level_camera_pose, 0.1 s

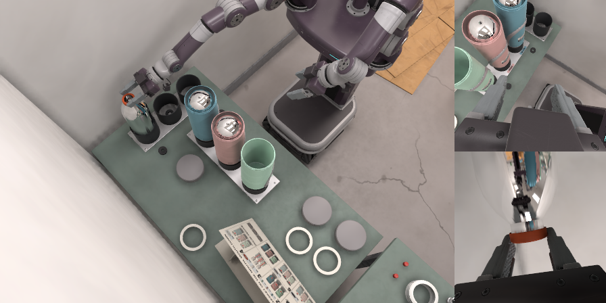R -425 1244 680, -81 33 -49, 52 0 -86, 50. L 184 1080 626, -57 79 24, 40 0 92, 72. Base. Camera 1574, -4 94 35, 100 4 0
R394811420419533451552500414050 L546770407443579524540500592072 B500500500

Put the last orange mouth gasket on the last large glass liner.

R394811420419533451552500414039
